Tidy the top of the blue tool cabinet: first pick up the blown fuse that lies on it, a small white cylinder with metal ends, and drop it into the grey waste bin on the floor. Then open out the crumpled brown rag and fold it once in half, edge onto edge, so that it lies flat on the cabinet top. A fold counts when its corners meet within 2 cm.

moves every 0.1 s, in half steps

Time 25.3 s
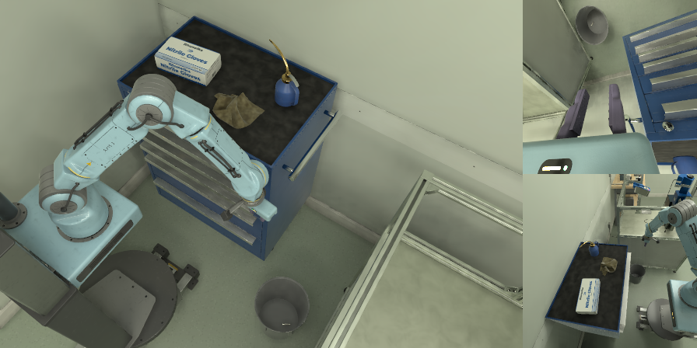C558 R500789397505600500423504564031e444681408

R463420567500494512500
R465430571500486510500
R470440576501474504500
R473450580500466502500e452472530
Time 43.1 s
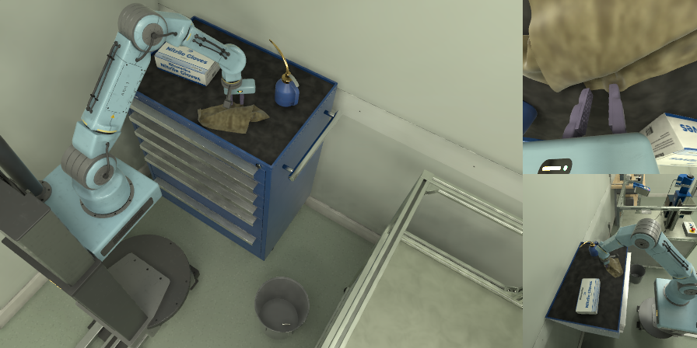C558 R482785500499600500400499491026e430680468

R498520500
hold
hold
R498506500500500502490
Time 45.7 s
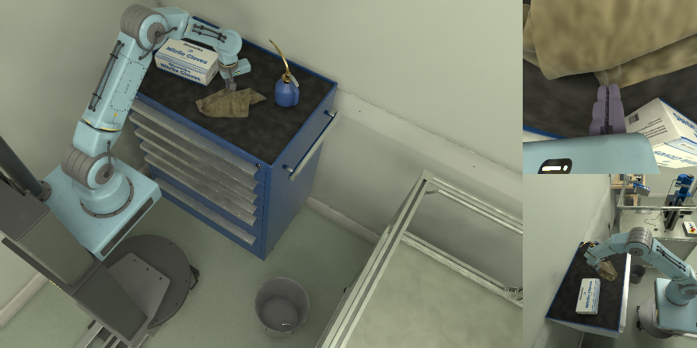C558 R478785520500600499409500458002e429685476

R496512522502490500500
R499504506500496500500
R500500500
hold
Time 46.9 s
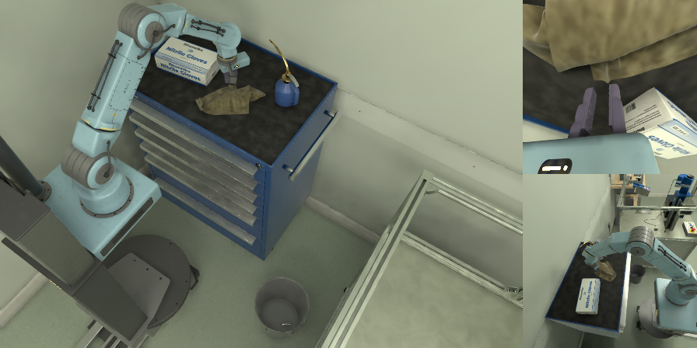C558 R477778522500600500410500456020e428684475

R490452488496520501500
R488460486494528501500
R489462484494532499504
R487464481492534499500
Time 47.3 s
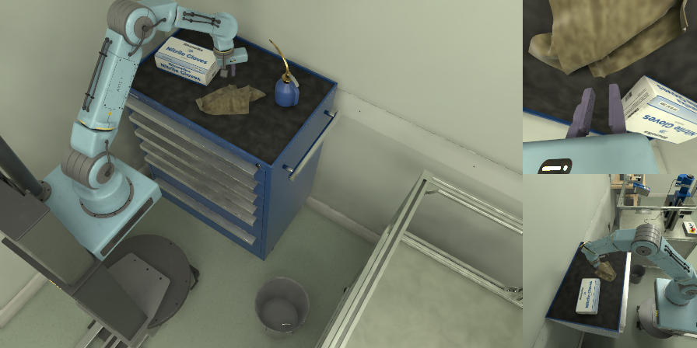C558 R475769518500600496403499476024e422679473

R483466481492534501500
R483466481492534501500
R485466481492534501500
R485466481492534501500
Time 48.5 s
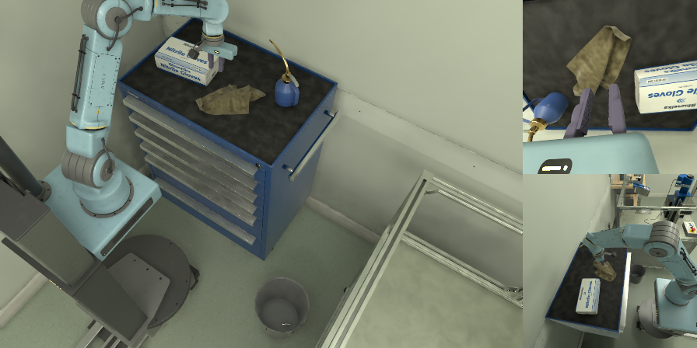C558 R466750508493598484408500540024e410670469

hold
R524532490505510497505
R549562478509520494500
R560576472511526494500
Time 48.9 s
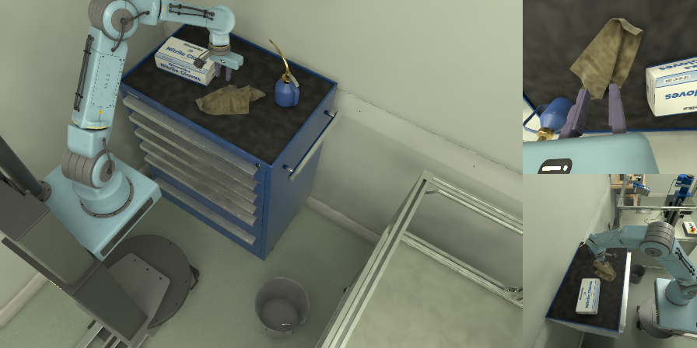C558 R473759505494599489413500548029e413672470

R558574474512526492500
R556574474512526492500
R553574475512526492503
R542576479509520494500
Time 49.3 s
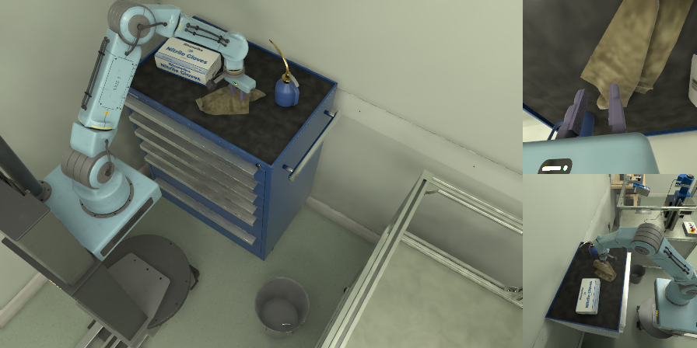C558 R485775500498600498423500564032e422678472

R527578487507512495500e533536520
R513566494
R504546499
R500524500
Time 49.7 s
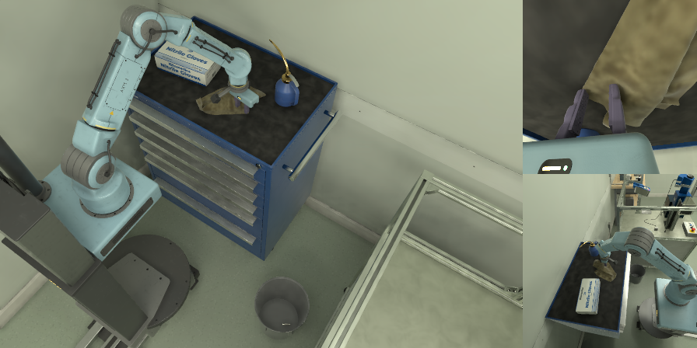C558 R487787499499600500426499567032e428685476

hold
hold
R500506500500500500487
hold
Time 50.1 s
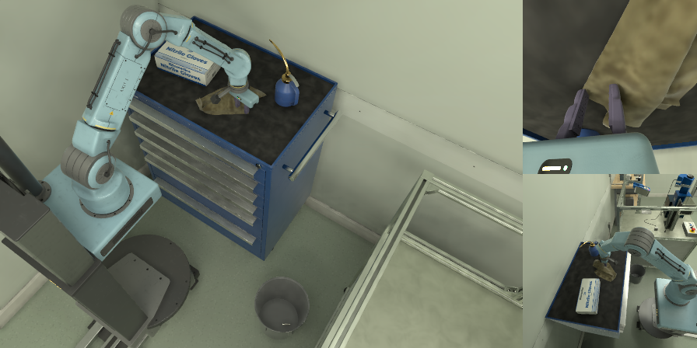C558 R487787499500600501426500567029e428685476

hold
hold
R500506500498500502489
hold
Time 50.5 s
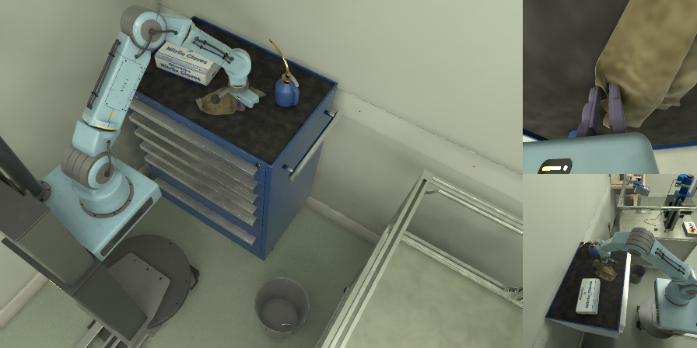C558 R487787499500600500426500567008e428685476

hold
R500506500500500500500
R500506500500500500493
hold
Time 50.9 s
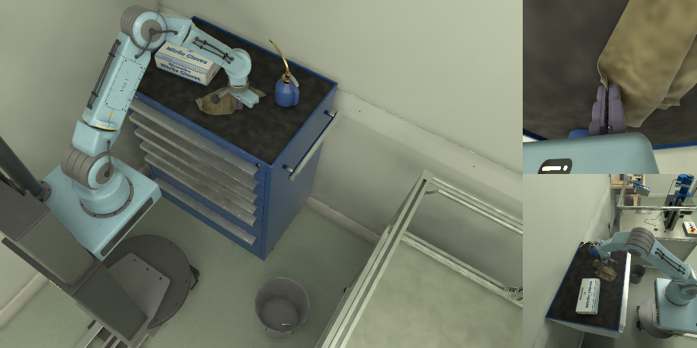C558 R487787499500600500426499567003e428685476

hold
hold
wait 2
R496470487500508500500
R490436476500514500500
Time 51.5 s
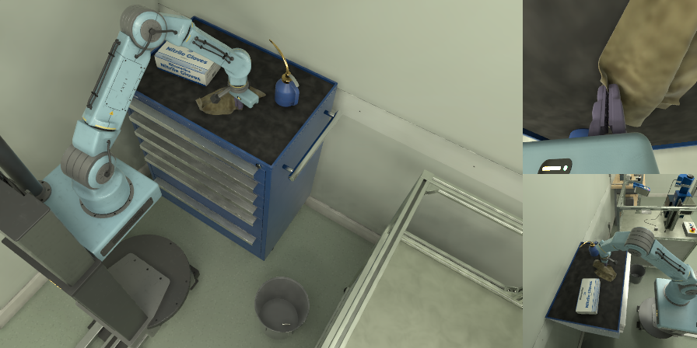C558 R487785498500600500427499569002e427683475

R487414469500516500500
R489416472498518502500
R493416470498520502500
R494420464500522500500
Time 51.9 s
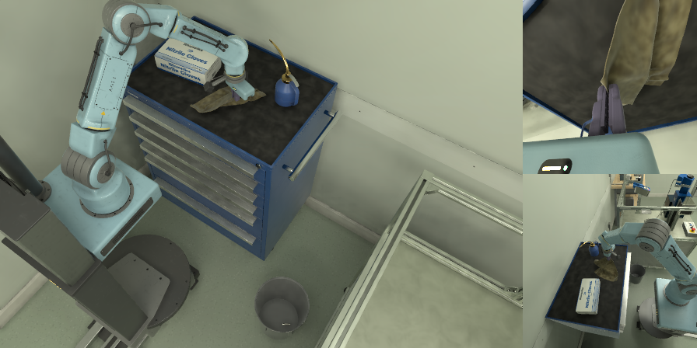C558 R485767491500600500437500578002e420673467

R500432455500526500500
R510452447500530500500
R519496442500528502500
R525536440500526502500e524514504
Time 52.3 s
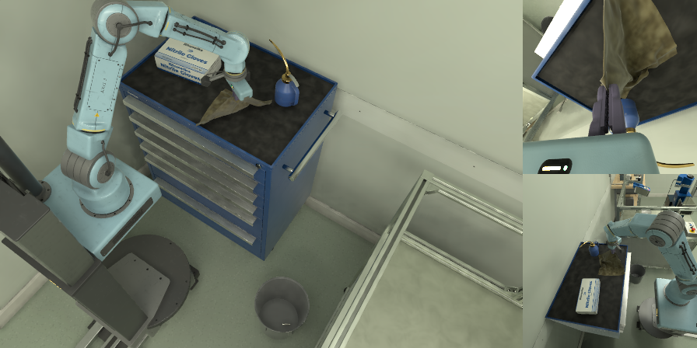C558 R487757480500600500455499589002e418668461

R531558443500522500500
R528564448500520500500
R525558454498516500500
R522554459498514498500
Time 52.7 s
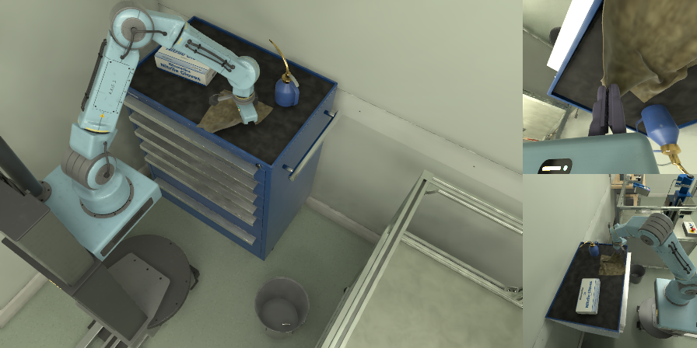C558 R493770469499600500469500595002e426673463

R521552465500510498500
R521550465500508500500
R520548467500508500500
R518544471500508500500
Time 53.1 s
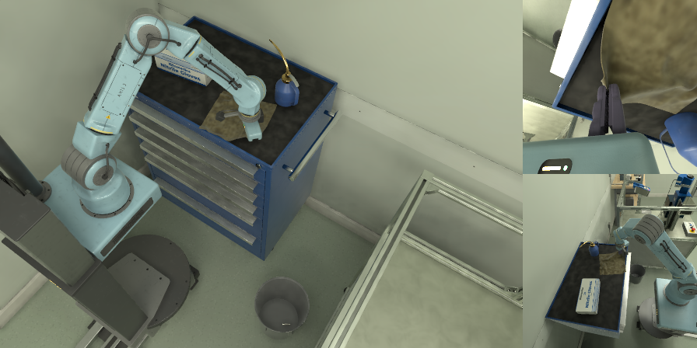C558 R497781461500600500475500597002e435679463

R509528481
R503510492500502500500
hold
hold
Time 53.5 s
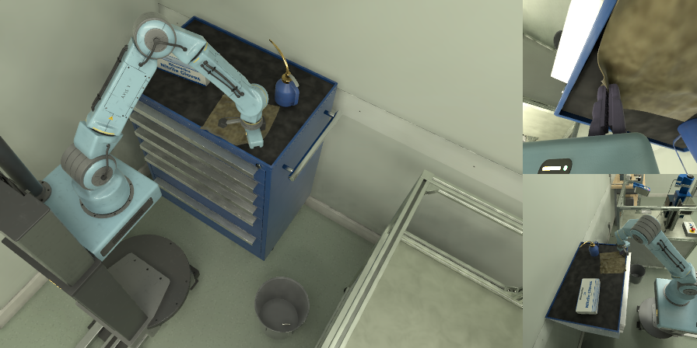C558 R499785459499600500478500597002e437681463

R500498500500500500522
R500498500
hold
hold
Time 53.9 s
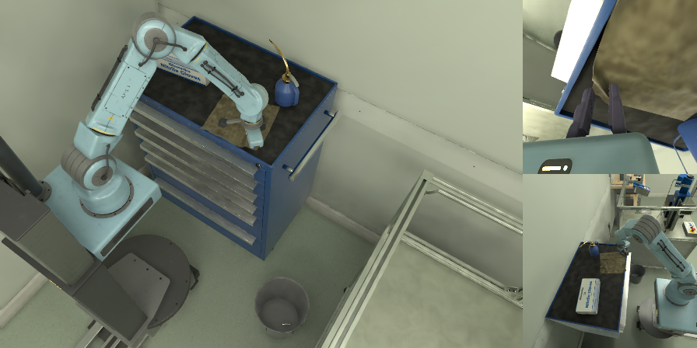C558 R499785459499600500478500597024e437680463

R500496500
R500472500
R500446498
R499440494500492502500
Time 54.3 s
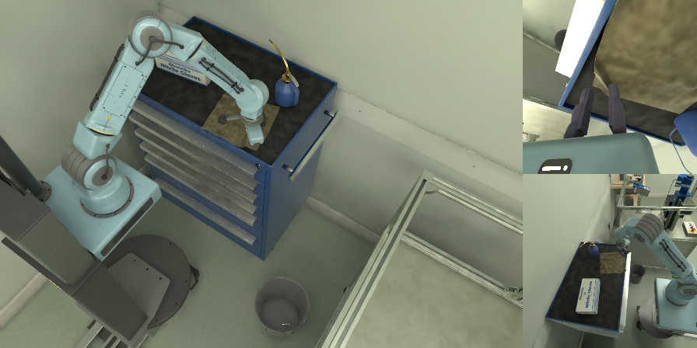C558 R499779458500600500478500597025e435678461

R500448490497482504500
R501456486495472505500
R499460486495468507500
R499464486495466507500
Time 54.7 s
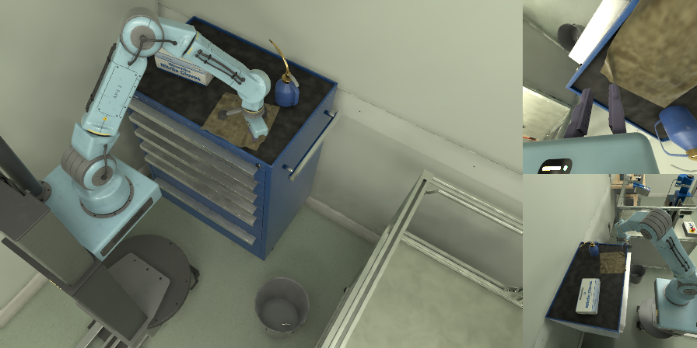C558 R499769456496600497460502592024e432673457

R501464484495466507500
R499464482495466507500
R499464482495466507500e494490487
R499464484495466507500e496490489
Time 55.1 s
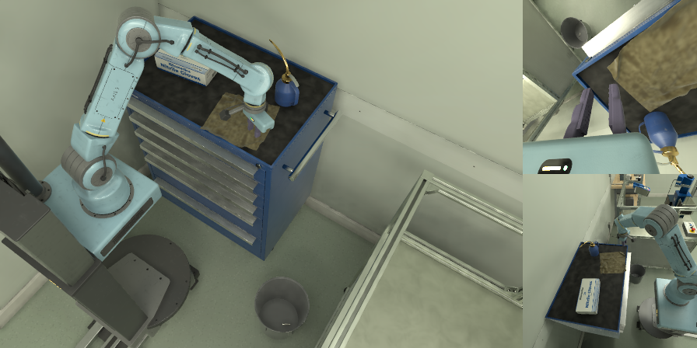C558 R499761452493599491438502578025e431670453

R501464484495466507500e497490485
R501462482495466507500
R499464482495468507500
R499464484495468507500
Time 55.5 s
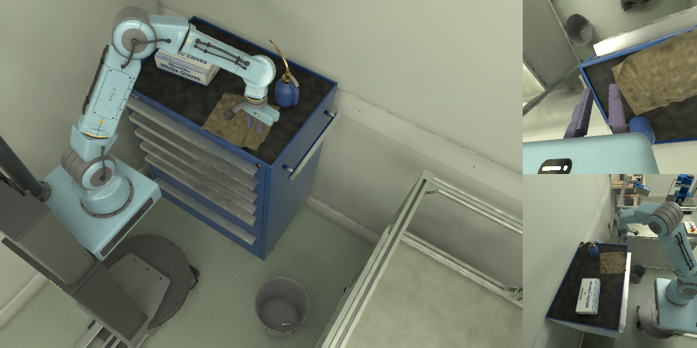C558 R499753448491598485420501560024e430668449

R501466484497468508500
R500478490497480504500
hold
hold
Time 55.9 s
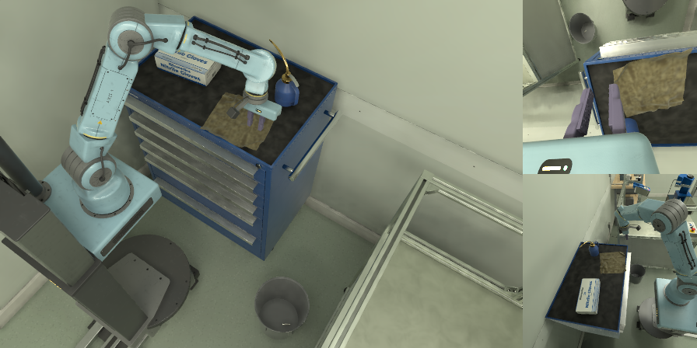C558 R499748446490598482412500547024e429666447

hold
R495514540506470501500
R487528581512438502500
R484534599514424501500
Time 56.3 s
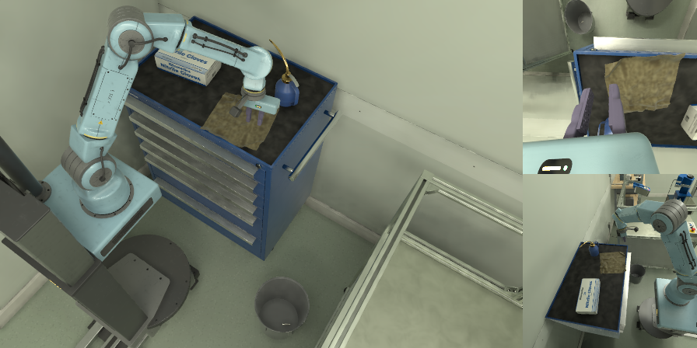C558 R497751454493598484404498526025e428666448

R485534591516426501504
R485534591516426501500
R487536593514426501500
R487538593516426501500
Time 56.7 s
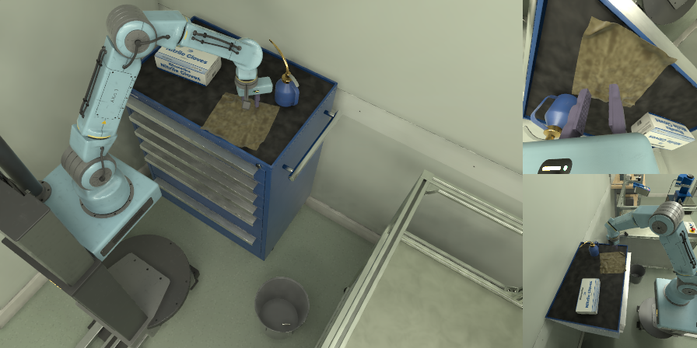C558 R494758474499600492405497470029e429668450

R488540589516428501500
R489544581510426502500e522524524
R490546575504426501500
R493550572502426500503
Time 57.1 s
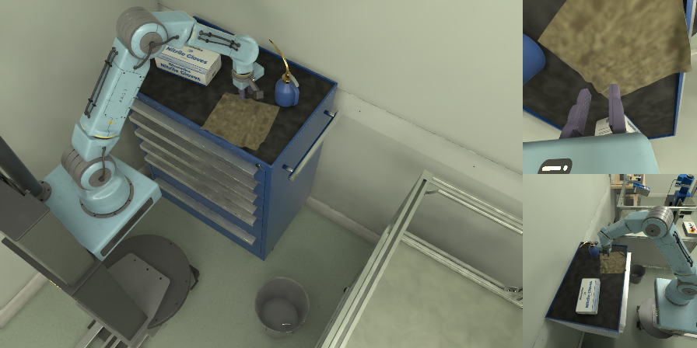C558 R491767493500600499435499424029e434673455

R497548562502430500503
R497530538502456500497
R499510514
R500500500500498498500
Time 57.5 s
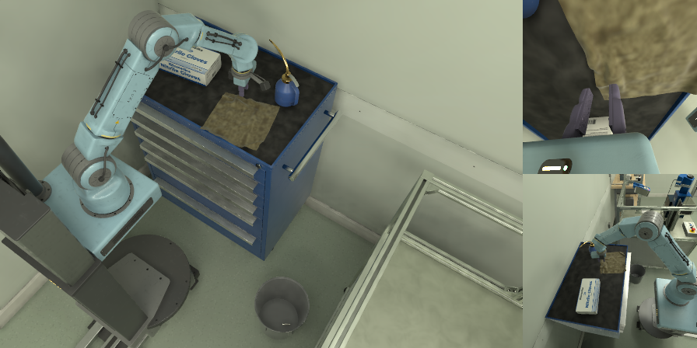C558 R490774501499600500464500407026e438678458

hold
R500500500
hold
hold
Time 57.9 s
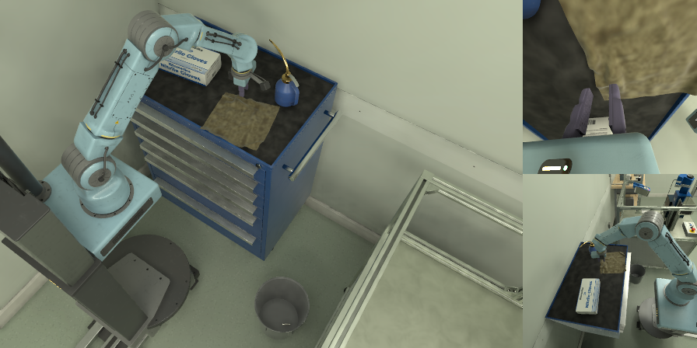C558 R491774501500600500464500407026e438678459

hold
R498538498
R497572495
R499572496
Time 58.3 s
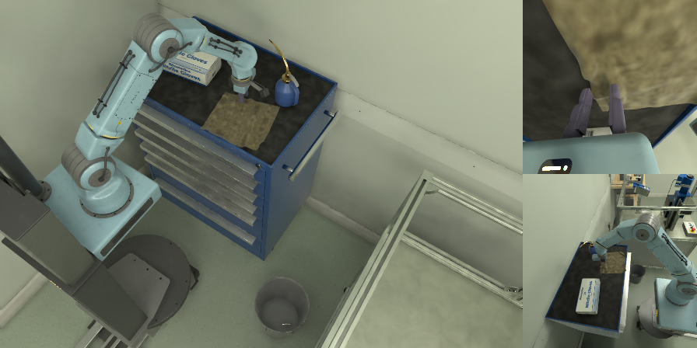C558 R490784501500600499464499407026e440681460

R500544498
R500520500
R500508500
hold
hold
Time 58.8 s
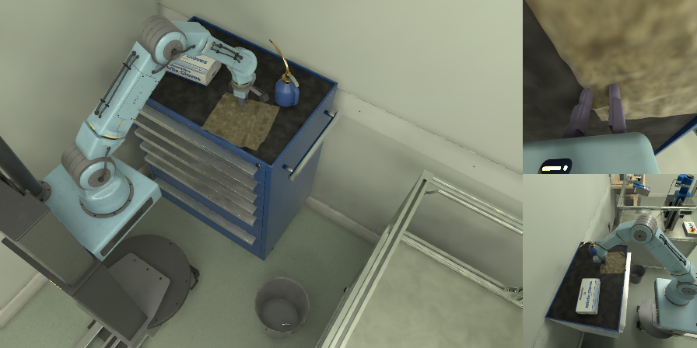C558 R490787500500600500464500407026e442683461

R500506500500500502490
hold
hold
R498506500498500500500
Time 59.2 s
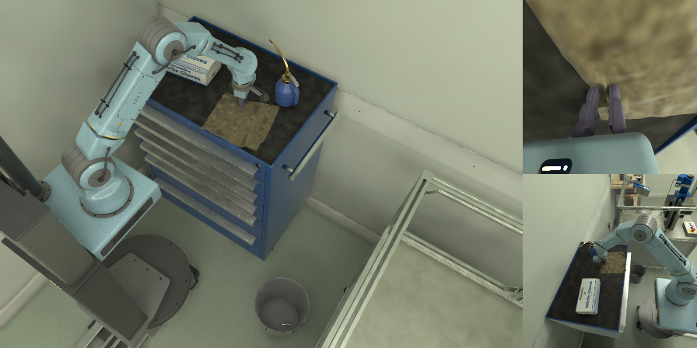C558 R490787501500600501464500407016e443683461

R498506498498500500492
hold
hold
hold
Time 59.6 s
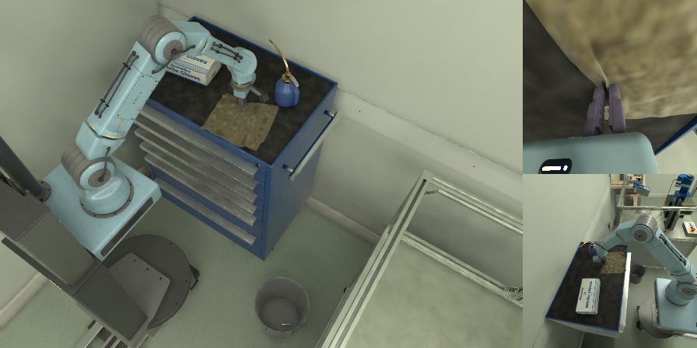C558 R490787500500600500464500407008e442683461

R500506500498500502492
hold
R500506500500500500500
hold
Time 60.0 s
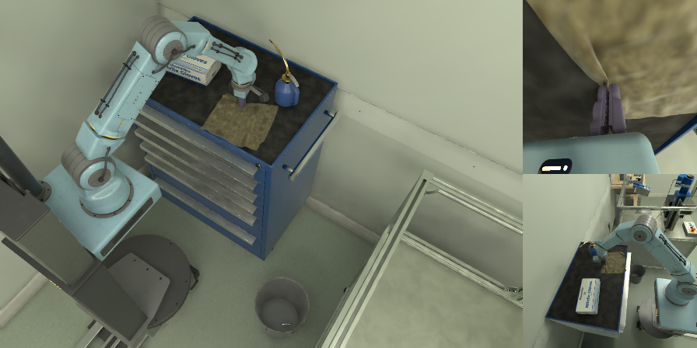C558 R490787501500600500464500407002e442683461

hold
hold
R482500519498494502500
R466496543498488502500
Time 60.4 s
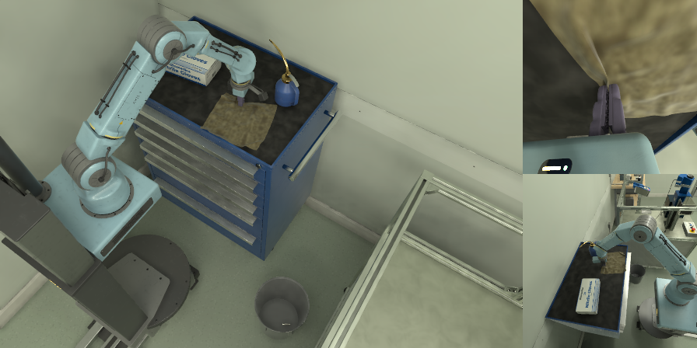C558 R488787503500600500467499406002e442683462

R461492558500486500500
R472490556500488500500
R494492558500494500500e488518532
R513496561500502500500
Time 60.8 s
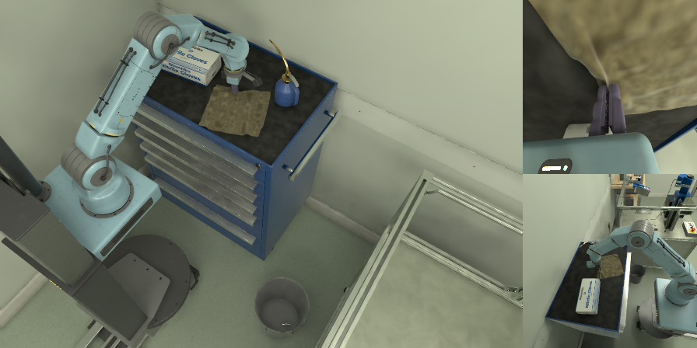C558 R484785516500600499473499404002e438685468

R525500562500506500500
R529500554500508500500
R518500534
hold
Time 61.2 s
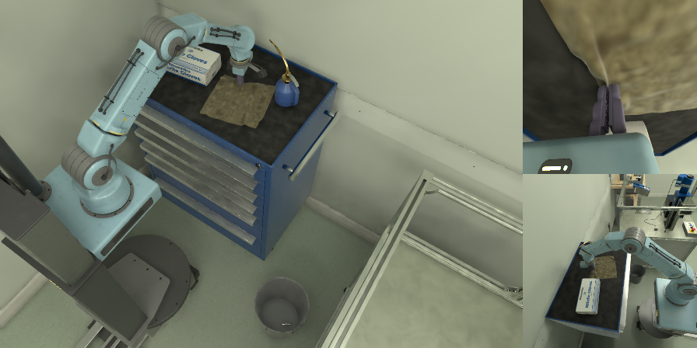C558 R488785525500600499469499405002e440693474

hold
hold
R500502500
R500500498504500499500
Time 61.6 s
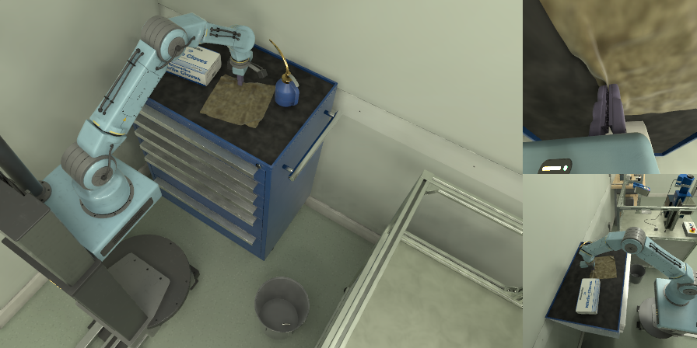C558 R488785525500600500469500405002e440693474

R496494489520500493500
R493484480535500486500
R492480476544500484500
R492484478543500486500
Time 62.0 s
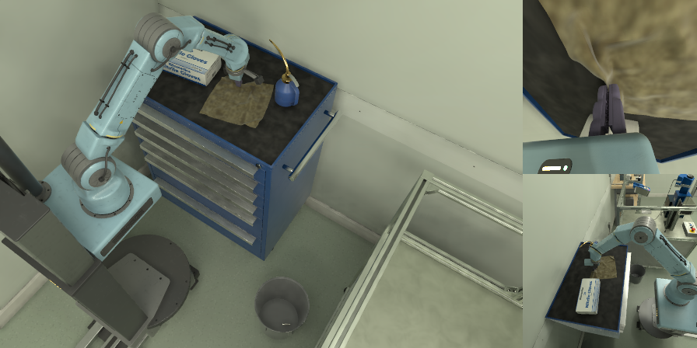C558 R487783521509596525470527408002e440683464

R494486479537500486500
R493486480535500488500
R493488480535500488500
R494490477533500488500
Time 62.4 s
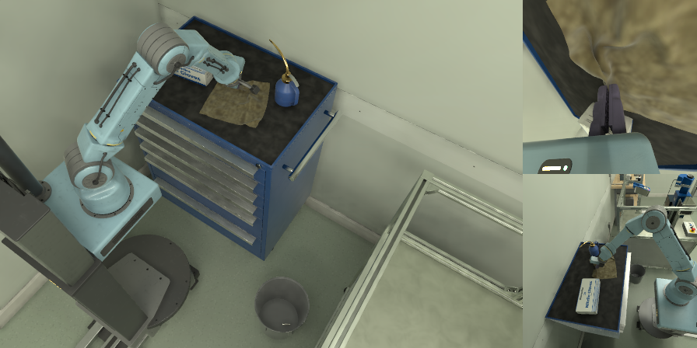C558 R485780517518585549473552419002e446677446

R492492476530500489500
R491492474530500489500
R493492472530500489500
R490494466530500489500
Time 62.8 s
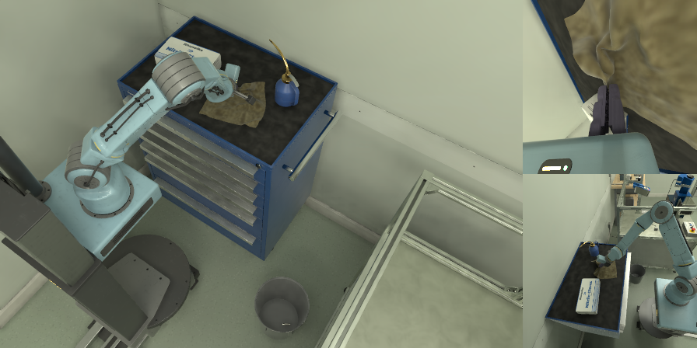C558 R484778511524571566479571433002e457680426

R481500448532498490500e550542395
R476504433532498490500e542546390
R473510434524500492500e534546405
R476520441515500497500e524540425
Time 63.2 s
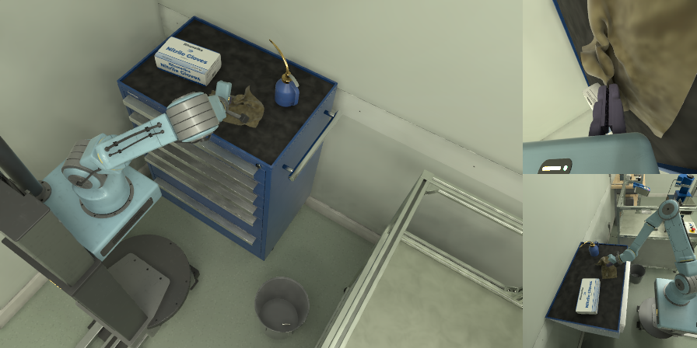C558 R479779497528555579484584448002e465689404

R479524447e514530448
R485522459e507520463
R492514478500500500500
hold
